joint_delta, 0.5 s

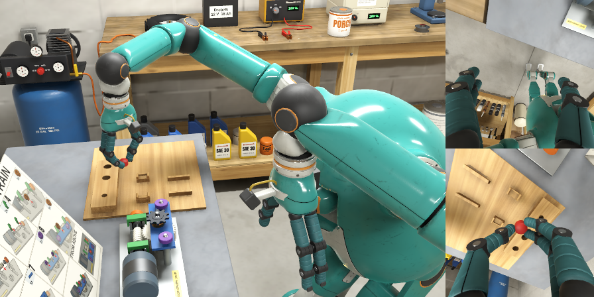R joints 139 79 -101 94 113 -89 21, 527 -277 118, 0 0 -100, 94 34 0, 13, tips 0 -16 145, 12 15 146, -12 14 147. L joints 136 89 -69 111 -56 111 -30, 394 266 228, 0 0 -100, 0 -100 0, 126, tips 0 75 145, 12 -74 147, -12 -74 147. Torso joints 383. Base. Camera 716 741 742, -35 -79 -51, -91 41 -1

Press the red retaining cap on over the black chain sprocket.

R543336533486557508658487t500508497i500496499m500494498 L499500500500500499500500 B500500500
